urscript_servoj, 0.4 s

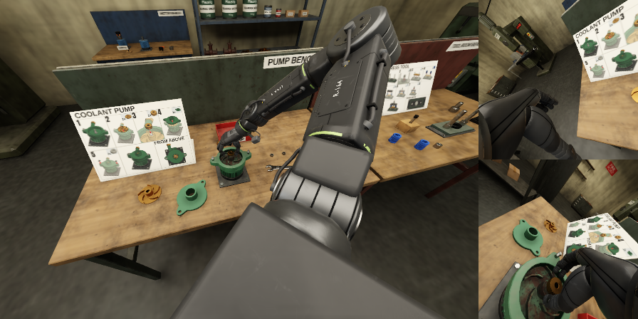R joints -5 118 -36 114 -12 18 96, 389 -424 133, 2 -3 -100, 80 60 0, 38, tips 13 14 104, 20 64 105, 5 64 105, -8 33 54, -18 33 48. L joints 103 37 -90 105 68 -81 69, 559 102 305, 0 0 -100, -100 0 0, 81, tips 13 10 103, 18 -89 104, 3 -90 105, -11 -90 102, -24 -88 86. Torso joints 750. Base. Head -56 48. Camera 98 -67 599, 38 -56 -74, -83 -56 0
servoj([-0.0922, 2.0631, -0.6293, 1.9828, -0.2165, 0.3067, 1.6699]) # right
rq_move(135) # right
set_thumb([0.013, 0.014, 0.104]) # right
set_index([0.020, 0.064, 0.105]) # right
set_middle([0.005, 0.064, 0.105]) # right
set_ring([-0.008, 0.033, 0.054]) # right
set_little([-0.018, 0.033, 0.048]) # right
servoj([1.8018, 0.6521, -1.5682, 1.8271, 1.1858, -1.4178, 1.2041]) # left
rq_move(0) # left
set_thumb([0.013, 0.010, 0.103]) # left
set_index([0.018, -0.089, 0.104]) # left
set_middle([0.003, -0.090, 0.105]) # left
set_ring([-0.011, -0.090, 0.102]) # left
set_little([-0.024, -0.088, 0.086]) # left
set_torso([0.750])
set_base([0.000, 0.000, 0.0000])
set_head([-0.9704, 0.8300])

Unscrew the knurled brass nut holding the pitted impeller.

servoj([-0.1863, 2.1941, -0.5961, 2.2498, 0.2789, -0.4146, 2.1241]) # right
set_middle([0.005, 0.064, 0.106]) # right
set_ring([-0.008, 0.033, 0.055]) # right
set_little([-0.018, 0.033, 0.049]) # right
servoj([1.8024, 0.6513, -1.5681, 1.8269, 1.1857, -1.4184, 1.2046]) # left
set_base([0.000, 0.000, 0.0001])
set_head([-0.9685, 0.8296])
